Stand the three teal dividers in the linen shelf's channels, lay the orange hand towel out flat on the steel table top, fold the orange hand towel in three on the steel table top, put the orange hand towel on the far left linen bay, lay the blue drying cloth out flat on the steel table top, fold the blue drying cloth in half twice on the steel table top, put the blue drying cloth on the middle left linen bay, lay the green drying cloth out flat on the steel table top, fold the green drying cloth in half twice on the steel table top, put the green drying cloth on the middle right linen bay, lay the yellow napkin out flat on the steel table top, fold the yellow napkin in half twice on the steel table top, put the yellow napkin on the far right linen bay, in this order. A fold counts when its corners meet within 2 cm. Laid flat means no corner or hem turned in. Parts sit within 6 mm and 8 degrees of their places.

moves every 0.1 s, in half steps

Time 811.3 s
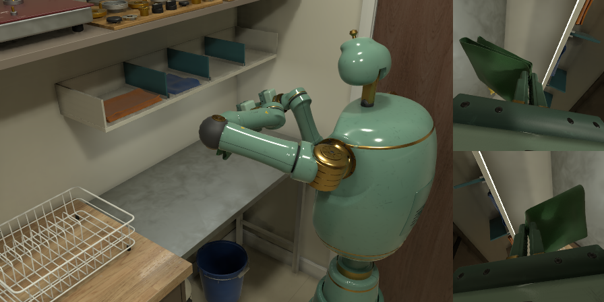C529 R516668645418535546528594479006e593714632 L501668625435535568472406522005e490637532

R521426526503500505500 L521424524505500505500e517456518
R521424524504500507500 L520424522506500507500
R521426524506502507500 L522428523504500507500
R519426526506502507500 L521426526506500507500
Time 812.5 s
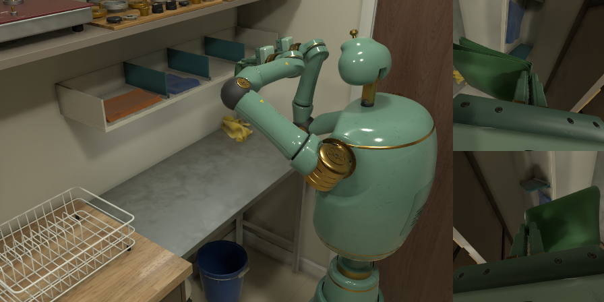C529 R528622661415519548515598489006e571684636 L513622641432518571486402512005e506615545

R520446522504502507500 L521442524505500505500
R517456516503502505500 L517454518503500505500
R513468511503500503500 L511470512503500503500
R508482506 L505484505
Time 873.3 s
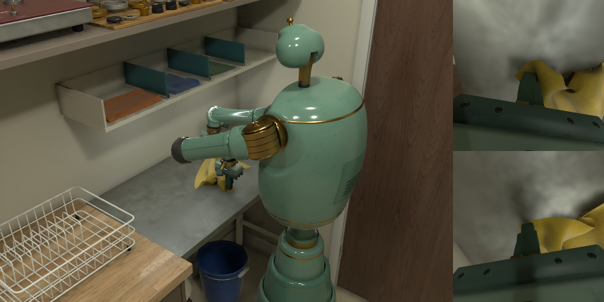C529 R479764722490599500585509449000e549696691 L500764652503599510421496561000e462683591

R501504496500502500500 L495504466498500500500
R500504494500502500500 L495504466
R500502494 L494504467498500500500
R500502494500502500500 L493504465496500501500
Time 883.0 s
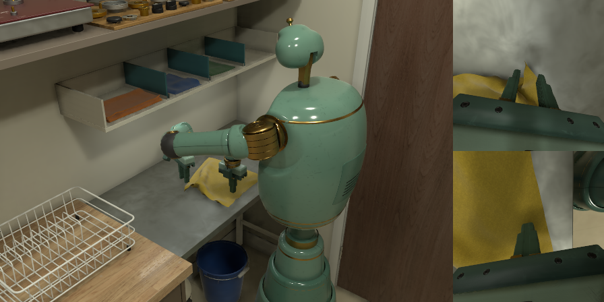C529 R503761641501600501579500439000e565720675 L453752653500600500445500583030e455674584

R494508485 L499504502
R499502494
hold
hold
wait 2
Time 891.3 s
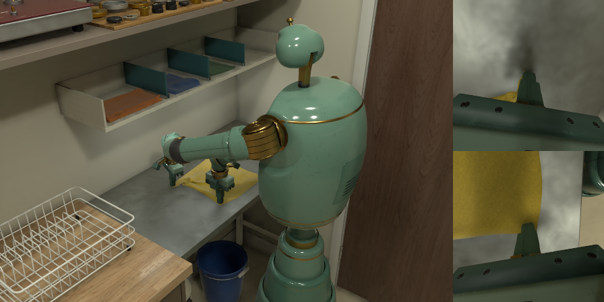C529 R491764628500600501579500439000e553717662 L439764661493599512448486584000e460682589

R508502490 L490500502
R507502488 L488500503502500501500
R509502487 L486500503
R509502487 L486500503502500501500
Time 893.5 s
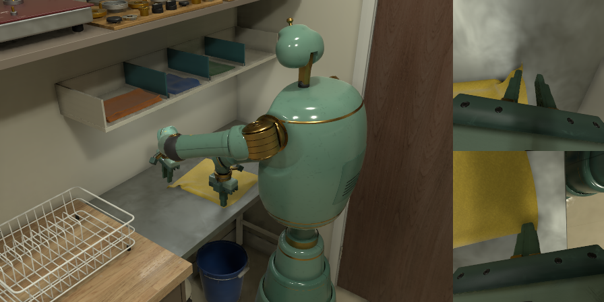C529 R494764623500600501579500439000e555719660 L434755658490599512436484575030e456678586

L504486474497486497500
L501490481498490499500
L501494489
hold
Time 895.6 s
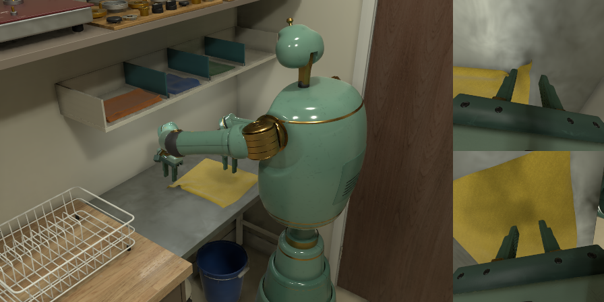C529 R501751670501600500579500438037e568712691 L438753658495600504425494566040e457675588

R481498579502500500504e497488513 L505498503498496500503
R477498578 L505498505498496500500
R475498579 L505500505498496499500
R476500574 L505498505498496499500
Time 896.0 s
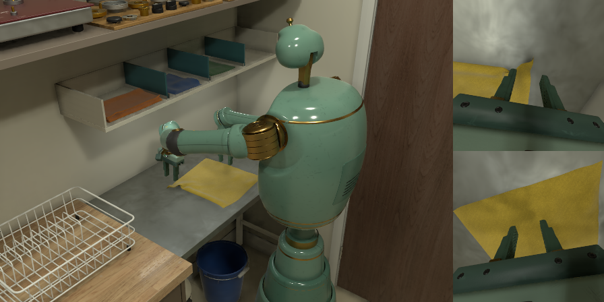C529 R496751687501600500579499438041e566709693 L439753659496600503423495563043e458675590

R476500566502500501504 L507500502498496499500
R479500549 L504498501
R484498533502500500500 L502500501500498500504
R492498517
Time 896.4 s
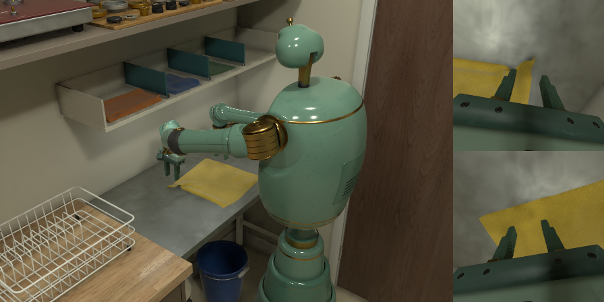C529 R491751699502600501579499439045e562705694 L440753659496600501421496562047e459675592

L502500500500500500497
L502498500
R502500500
hold
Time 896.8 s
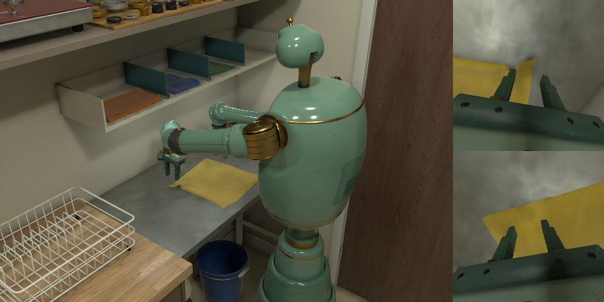C529 R491751699502600501579500438045e562705695 L440753659496600501421496562044e459675592

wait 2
R500498500
Re499510502 L500496500e493502498
Re500518506 Le488504495
R500498498e499522511 Le484508494
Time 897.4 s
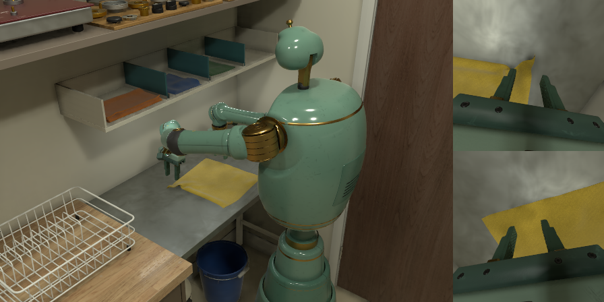C529 R491751699501600501579500439045e561707695 L440753659496600501421496562044e458676591

R500496500e498522515 Le482510492
Re496522517 L501498498e482514492
Re495522522 Le482516492
Re494522524 Le480516493
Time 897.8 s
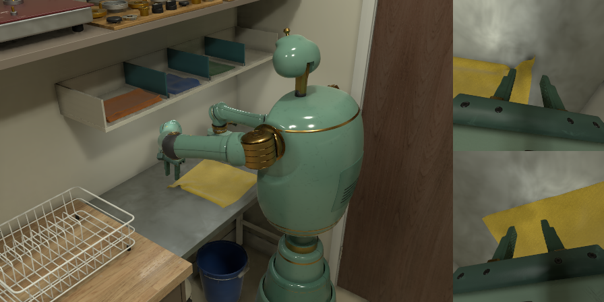C529 R491750699501600501579500438045e561712699 L440753659496600501421496562044e454679589

R500498500500500500500e494520526 Le480516495
Re494518526 Le482518494
Re494514526 Le484516496
Re494510524 Le485514498
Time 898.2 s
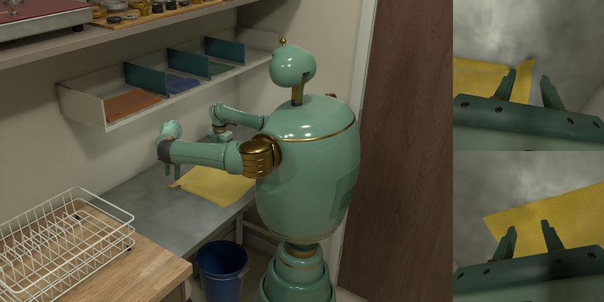C529 R491750699501600502579500438045e559716704 L440753659496600501421496562044e450682588

R502500500e495508522 L500500500e487514499
Re496508517 Le490512501
L502500500
R500500498e498502507 Le496504501
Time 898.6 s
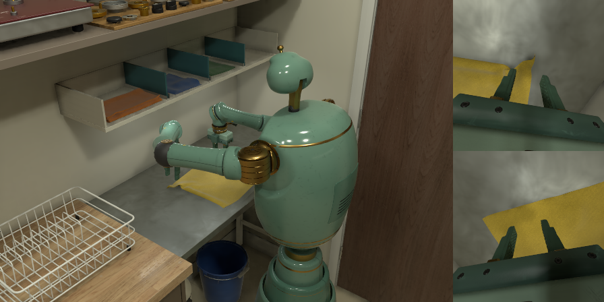C529 R491750700501600502579500438045e558717708 L440753659496600501421496562044e448684587

hold
hold
hold
R502500500
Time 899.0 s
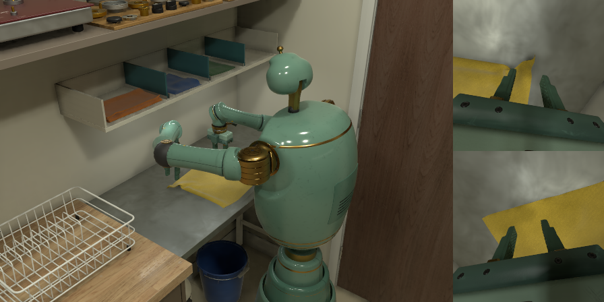C529 R491751699501600501579500438045e558717709 L440753659496600501421496562044e447685587

hold
R497502503
R490504509 L500502498498500500500
R483506515e487494497 L498504499
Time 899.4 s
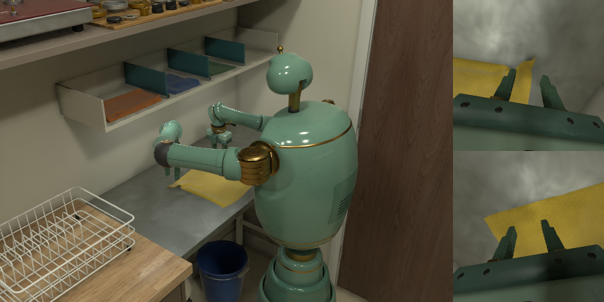C529 R489751701501600501579500438045e557718708 L440753659496600501421497562044e447685588

R474508521502500500500e482490494 L498506500
R466510527 L500508500498500499500
R460512529502500501500 L500508498
R458512529 L499508496498500500500
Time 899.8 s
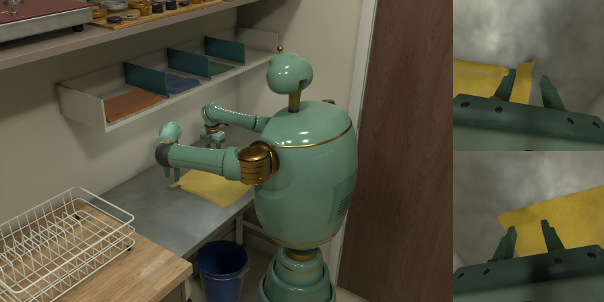C529 R481754707502600502579500438045e552716705 L439755659497600499421498562044e448686589

R460510529 L499508496498498500500
R465508525502500501500 L500506498
R474506519 L500504500498500499500
R485504512502498501500
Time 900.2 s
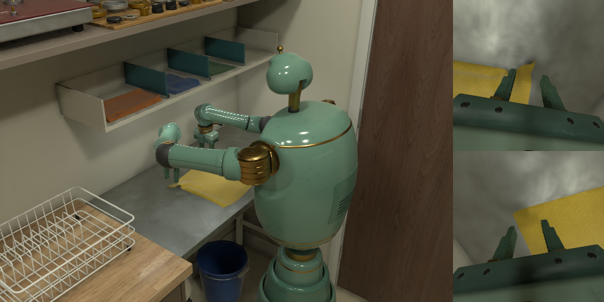C529 R474756712502600503579500439045e544714701 L439756659497600498421499561044e448686589

hold
hold
R500498498
hold
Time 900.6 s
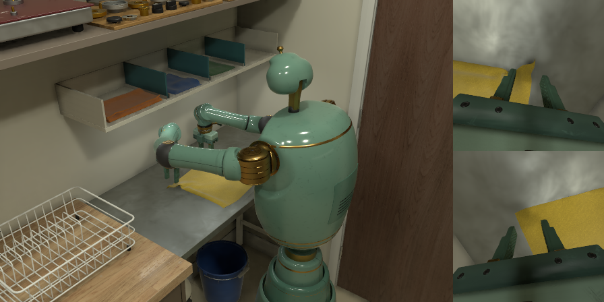C529 R474756712501600504579501439045e544713700 L439756659497600498421499561044e449687590

hold
hold
hold
L501498498
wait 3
R500502500500498500500 L504502501500498500500
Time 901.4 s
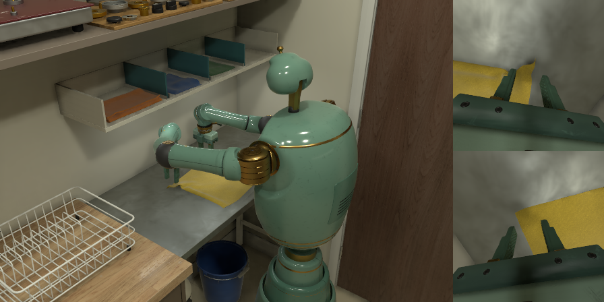C529 R474756712501600504579501439045e544713700 L439756659497600498421499561044e448686589

R498506500500496500500 L507506504500496500503
R496512501500492500500 L508512506500492500500
R494516501500490500500 L506514509500490502495
R496518501500490500500 L506516509500490502500
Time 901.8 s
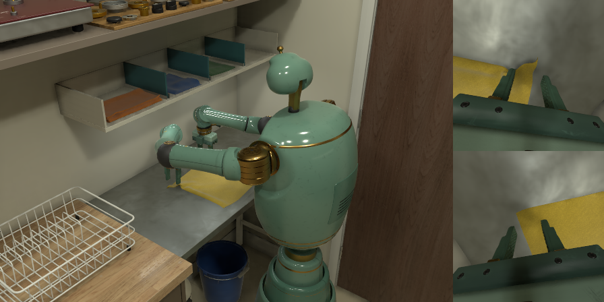C529 R473759712501600504582501443045e543714699 L440759660497600497418499557043e449688591

R499518502500490500500 L505518505500490500500
R499518502 L504518501
R500516500 L502518501500498500500
R500514498 L500514500
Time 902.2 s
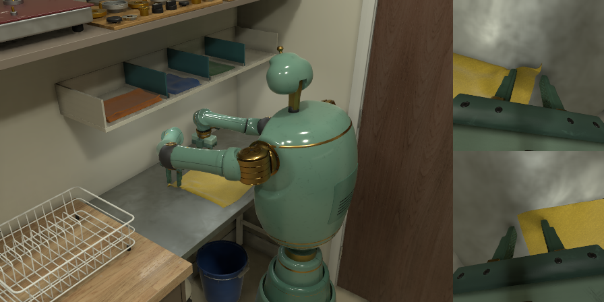C529 R472762713502600503585500447045e543715698 L441762661497600497415499553042e451690593

R500510500 L500508500
L500504498
hold
hold
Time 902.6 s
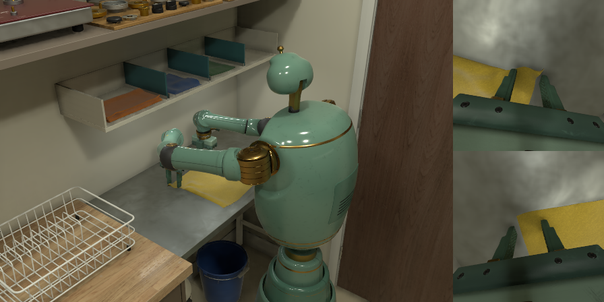C529 R472764713501600503585501447045e543715698 L441764661497600497415499553042e451691593

R503502497500500500495 L501504498497500497497
R505502497500500498490 L503504497496500493492
R505502497 L503504497497500495500
R505502497500500498494 L503504497497500497493
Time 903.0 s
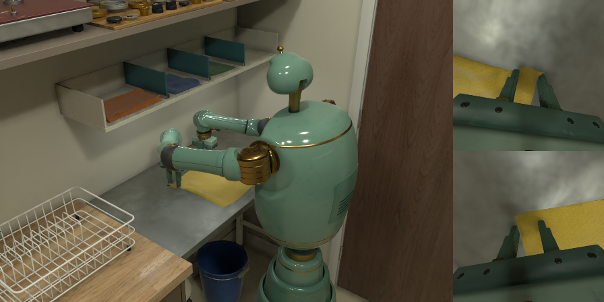C529 R473764712502600503585500447035e543715698 L441764661501600495415503553034e452691594

R507504496 L505504495
R507504496500500500495 L505504495500500498496
R507504496 L505504495
R508504498500500498494 L505502495498500499493
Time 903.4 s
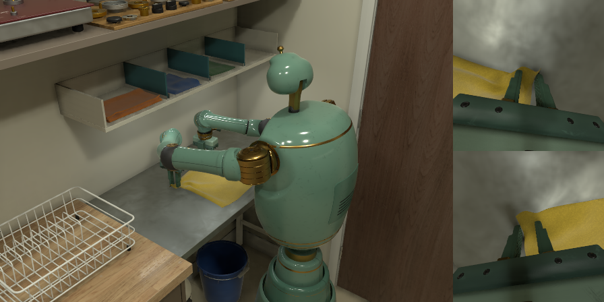C529 R474764711502600503585500447024e544716698 L442764660502600495415505553024e451691593

R508504498 L507502494
R508502498500500498495 L507504494500500500496
R507502496 L505504495
R507504496500500500496 L505504495500500500494
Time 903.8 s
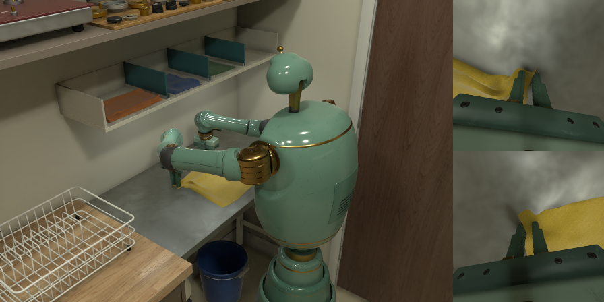C529 R475764711503600502585499448014e545717699 L443764659502600495415505553014e451691593

L507502494
R506504499500500500495 L505502495
R508504498501500498495 L505502495498500500495
R510504498 L505502495
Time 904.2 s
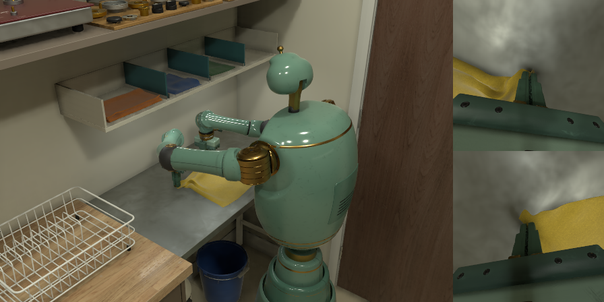C529 R476764710503600502585499448002e546717699 L444764659502600495415505552002e450691592

R508504498
hold
hold
R504498501500502502500 L503496497500500502500
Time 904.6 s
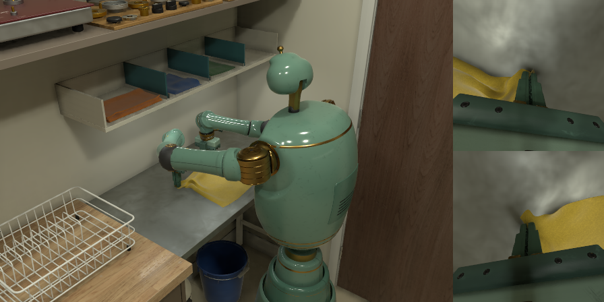C529 R476764710503600503585499448002e546718699 L445764659502600494415505552002e450691592

R508490498503502503500 L505488495503502503500
R509478496505502505500 L507476494504502507500
R509468494505502505500 L506468492507502511500
R512462491504502507500 L510466491507502513500
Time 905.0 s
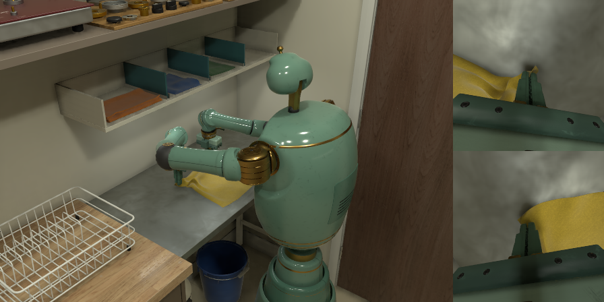C529 R478760708499600505584503447002e549719701 L446760658497600498416498554002e448688588

R514462488506502509500 L512464491507502511500
R515464488506502509500 L514464488505502511500
R517464487506502507500 L513462486504502509500
R521464484504502507500 L515464486504502507500
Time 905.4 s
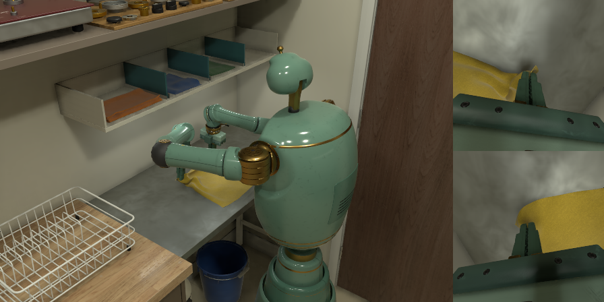C529 R480753706493599509583511446002e554718705 L448753656489599502417490554002e445682583

R520464482506502507500e520498515 L517464485506504507500
R523466484506502507500 L517466485506504509500
R522466482506504507500 L517466485504502507500
R522466482504504507500 L519466485504502507500
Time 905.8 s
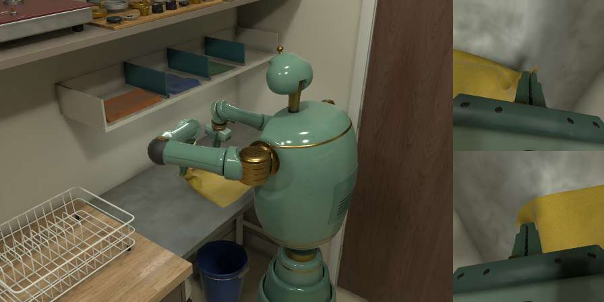C529 R485745702487598514581519445002e559717709 L452744653483598508419482555002e444677579

R523466484504502507500 L519466485504502507500
R522466482505502505500e518464529 L519466485504502507500
R522466482505502505500e516460529 L519468485503502505500
R524468481503502505500 L521470484503504505500
